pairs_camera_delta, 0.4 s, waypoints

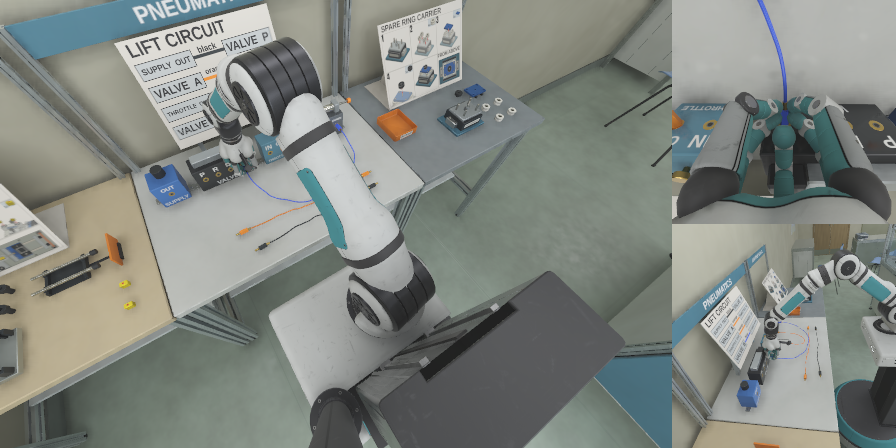R -314 -197 924, -7 38 92, -92 -38 9, 16, tips 0 -16 145, 18 -4 147, 9 7 146, 12 -17 93, -8 -5 145. Base. Camera 773, 0 -49 -87

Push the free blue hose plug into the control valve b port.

position x=+0 y=+0 z=+0 rotation rx=+0.3 ry=-0.2 rz=+0.1 grip=+5 thumb thumb_x=+0 thumb_y=-5 thumb_z=+3 index index_x=+0 index_y=-3 index_z=-1 middle middle_x=+3 middle_y=+6 middle_z=+0 ring ring_x=+0 ring_y=+0 ring_z=+0 little little_x=-6 little_y=-1 little_z=+0 | base forward=+0 left=+0 turn_left=+0.0
